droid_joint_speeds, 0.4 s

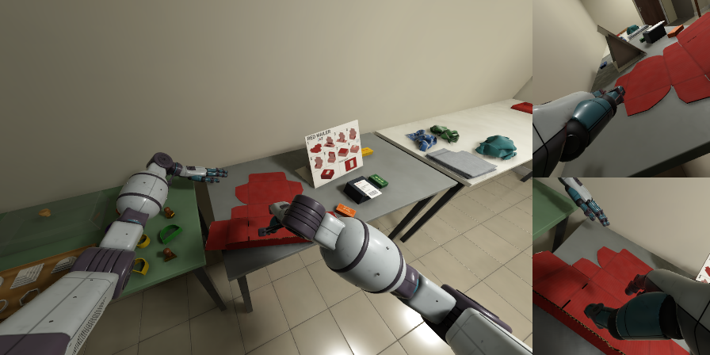R joints 42 34 -48 133 19 -97 51, 506 -49 939, -5 -1 -100, 98 17 -5, 61, tips 80 62 140, 33 147 143, 5 139 156. L joints 54 26 -12 58 71 -76 -68, 828 321 839, 8 -15 -99, -49 86 -17, 36, tips 72 -128 92, 38 -178 119, 6 -190 126. Torso joints 532. Base. Head 0 42. Camera 157 0 1515, 74 0 -67, 0 -100 0

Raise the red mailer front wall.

[0.00, 0.00, 0.00, 0.00, 0.00, 0.00, 0.00, 0.71, -0.038, 0.080, -0.067, 0.004, 0.020, -0.019, 0.000, 0.049, -0.043, 0.00, 0.00, 0.00, 0.00, 0.00, 0.00, 0.00, 0.70, 0.000, 0.000, 0.000, 0.000, 0.000, 0.000, 0.000, 0.000, 0.000, 0.000, 0.000, 0.000, 0.000, 0.00, 0.00]
